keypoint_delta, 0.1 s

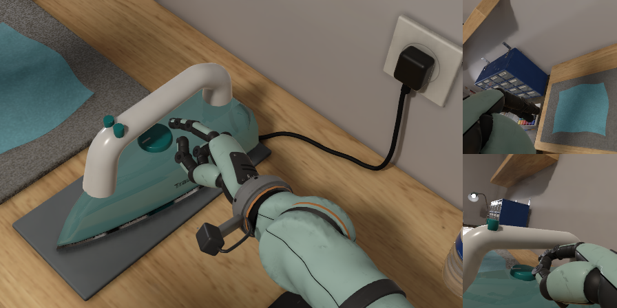R -30 608 479, -66 68 32, 1 -42 91, 0, tips 28 66 79, 24 93 102, 4 33 54. L -320 339 411, 0 100 0, 2 0 -100, 81, tips 13 10 103, 18 -89 104, 3 -90 105. Camera 692, 3 77 64, 100 -5 0

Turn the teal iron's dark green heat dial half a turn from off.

R486510510501501500501501500t500500500i500501500m500500500 L499500500501501500501501500
